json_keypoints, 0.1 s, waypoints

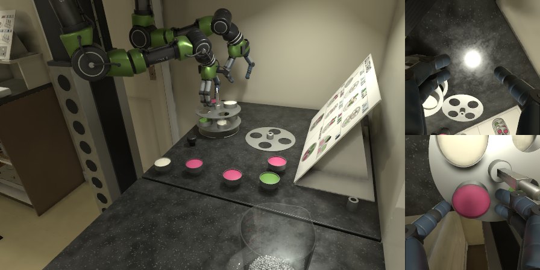R 351 142 968, 2 -1 -100, -5 -100 1, 61, tips 0 -40 145, 12 38 147, -12 38 147. L 410 301 1012, 0 0 -100, 71 70 0, 59, tips 0 39 145, 12 -37 146, -12 -38 146. Base. Camera 771 -762 1353, -41 78 -48, 90 43 -7
{"right": {"points": [348.8, 143.5, 1087.7, 352.8, 182.5, 967.4, 349.2, 102.0, 968.1], "thumb": [0.0, -39.6, 145.4], "index": [11.5, 38.2, 146.6], "middle": [-11.5, 38.2, 146.8]}, "left": {"points": [409.7, 301.5, 1132.5, 437.8, 328.9, 1012.3, 381.2, 273.3, 1012.6], "thumb": [0.0, 38.8, 144.9], "index": [11.5, -37.5, 146.2], "middle": [-11.5, -37.9, 146.4]}, "base": [0.0, 0.0, 0.000]}

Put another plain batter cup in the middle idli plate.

{"right": {"points": [346.2, 132.0, 1107.2, 350.2, 171.5, 986.8, 346.5, 90.0, 987.6], "thumb": [0.0, -40.5, 145.4], "index": [11.5, 38.8, 146.6], "middle": [-11.5, 39.1, 146.9]}, "left": {"points": [409.7, 300.8, 1132.6, 438.2, 328.5, 1012.6, 381.2, 272.7, 1012.7], "thumb": [0.0, 39.1, 144.9], "index": [11.5, -36.9, 146.2], "middle": [-11.5, -38.2, 146.4]}, "base": [0.3, 0.3, 0.000]}
